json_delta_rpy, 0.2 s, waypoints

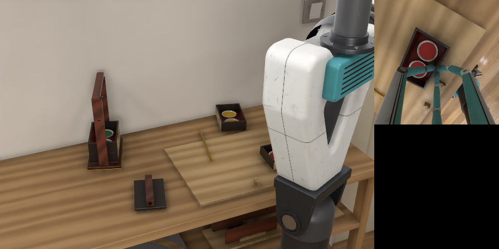R 270 -373 33, 14 -6 -99, -89 42 -15, 0, tips 0 -10 198, 4 3 199, -3 3 200. Base. Camera -393 725 878, 61 -61 -50, -71 -70 -1

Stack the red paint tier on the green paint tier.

{"arm": {"position": {"x": 9.2, "y": 2.2, "z": 25.0}, "rotation": {"roll": -0.1, "pitch": 0.1, "yaw": 0.3}, "grip": 0.20, "thumb": {"thumb_x": 0.0, "thumb_y": 23.2, "thumb_z": -9.9}, "index": {"index_x": -27.9, "index_y": -17.0, "index_z": -16.2}, "middle": {"middle_x": 30.2, "middle_y": -18.1, "middle_z": -17.5}}, "base": {"forward": 0.1, "left": -0.1, "turn_left": 0.0}}
